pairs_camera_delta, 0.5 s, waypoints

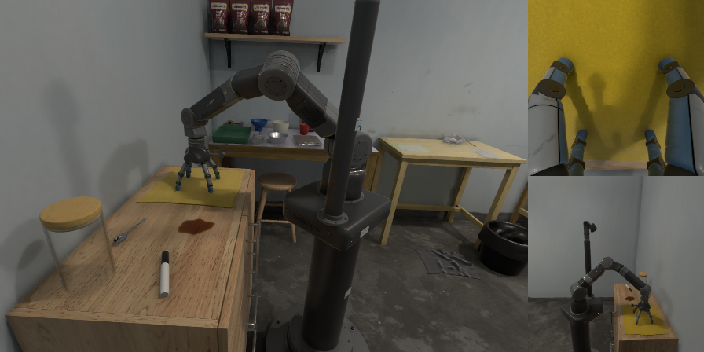R -254 22 1044, -4 92 39, -75 23 -62, 150, tips 0 -86 147, 86 0 147, 0 86 147, -86 0 147. Camera 1258, 4 -92 -39

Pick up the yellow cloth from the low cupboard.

position x=+0 y=+2 z=+1 grip=-22 thumb thumb_x=+0 thumb_y=+15 thumb_z=+0 index index_x=-16 index_y=+0 index_z=+0 middle middle_x=+0 middle_y=-15 middle_z=+0 ring ring_x=+15 ring_y=+0 ring_z=+0
